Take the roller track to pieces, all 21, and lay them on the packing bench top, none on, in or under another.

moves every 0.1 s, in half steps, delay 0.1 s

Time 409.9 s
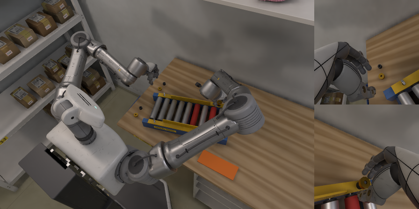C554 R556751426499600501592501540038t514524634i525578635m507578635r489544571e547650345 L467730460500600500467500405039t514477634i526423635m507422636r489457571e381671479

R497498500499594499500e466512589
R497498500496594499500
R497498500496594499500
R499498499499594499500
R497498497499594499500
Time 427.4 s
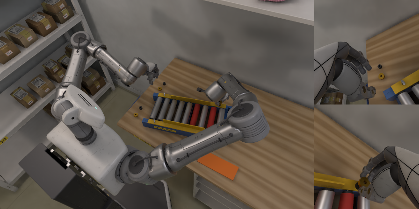C554 R556750426501600499554500584018t516532634i527567635m506567634r489546560e552652331 L467730460500600500467500405039t514477634i526423635m507422636r489457571e381671479

Rt501529489i496485494
R500498500501498501500t501529489
R499498499501500501500t501529489
Rt501529489
R499498499t501529489
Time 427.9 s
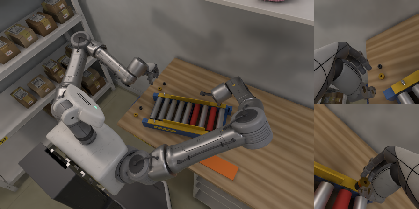C554 R556750426500600500544500590019t516532634i526567635m506567634r489546560e552654329 L467730460500600500467500405039t514477634i526423635m507422636r489457571e381671479

R499496499t501529489
R497492500t501529489
R497488500t501529489
R497484500t501529489
R501478501500502500500t501529489
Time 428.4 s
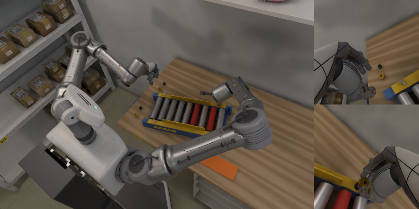C554 R556749426500600500545500589019t516532634i526567635m506567634r489546560e552654329 L467730460500600500467500405039t514477634i526423635m507422636r489457571e381671479

R513474507500504500500t500529489
R532474519500508500500t500529489
R555480532500514500500t500529489
R573488542500520500500t500529489
R585496547500522500500t500529489e497526555
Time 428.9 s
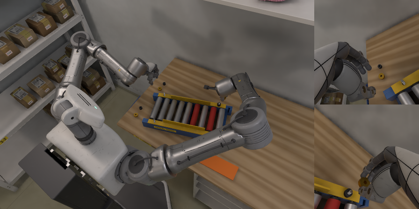C554 R566743432499600500552501586019t516532634i526567635m506567634r489546560e553655332 L467730460500600500467500405039t514477634i526423635m507422636r489457571e381671479

R583502548501522499500t500529489
R575512543501520499500t500529489
R555530532501516499500t500529489
R530554518501510496500t500529489
R512572508t500529489
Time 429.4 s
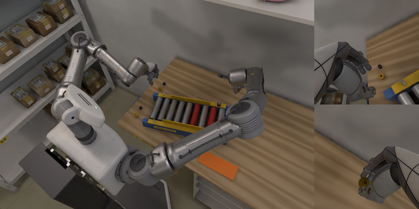C554 R584746442498600499565502576019t516532634i526567635m506567634r489546560e552662343 L467730460500600500467500405039t514477634i526423635m507422636r489457571e381671479

R502580504t500529489
R497574503t499529489
R496558502t499529489
R496540499t499529489
R497524497t499529489
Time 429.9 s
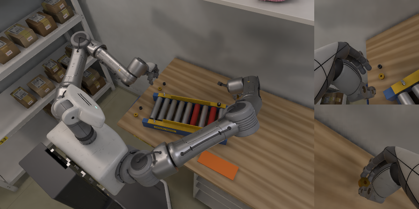C554 R586766444500600500566500575019t516532634i526567635m506567634r489546560e553673350 L467730460500600500467500405039t514477634i526423635m507422636r489457571e381671479

R498514496t499529489
R499506499t499529489
Rt499529489
Rt499529489
Rt499529489
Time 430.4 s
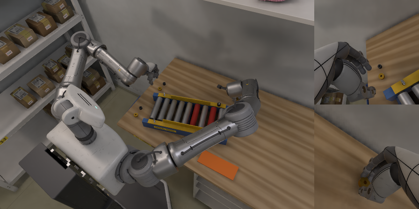C554 R586770443500600500566500575019t516532634i526567635m506567634r489546560e553675350 L467730460500600500467500405039t514477634i526423635m507422636r489457571e381671479

Rt499529489
R497498497t499529489
Rt499515496i499492498m500494498
Rt500499500i500499500m500499500
Ri500501500m500501500
hold
Rt500501500i500501500m500501500
Rt500500499i500501500m500501500
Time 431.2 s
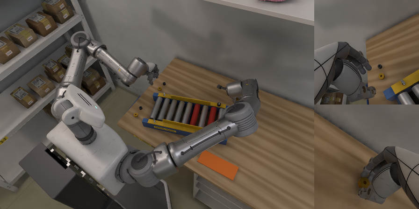C554 R586770443500600500566500575023t515530634i526569635m506569635r489546560e553675350 L467730460500600500467500405039t514477634i526423635m507422636r489457571e381671479

Rt499496500i499505500m500505500r500500501
Rt499493500i499509500m500509500r500498505
Rt499494500i500507500m500507500r500499506
Rt500498500r500499506
Rr500499506
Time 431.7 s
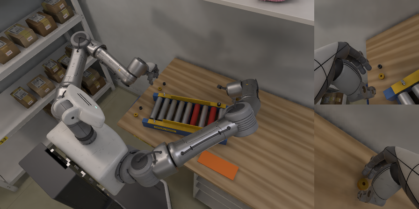C554 R586770443500600500566500575038t514523634i526578636m506577635r489545566e553675350 L467730460500600500467500405039t514477634i526423635m507422636r489457571e381671479

hold
Rr500499503
hold
hold
R497492497
R497484497
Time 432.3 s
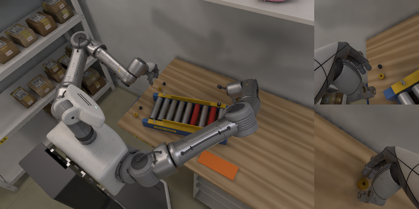C554 R586769443500600500566500575037t514524634i526578636m506577635r489543571e553675350 L467730460500600500467500405039t514477634i526423635m507422636r489457571e381671479

R497472500
R496462499
R494446495e498474493
R493434490
R488422489
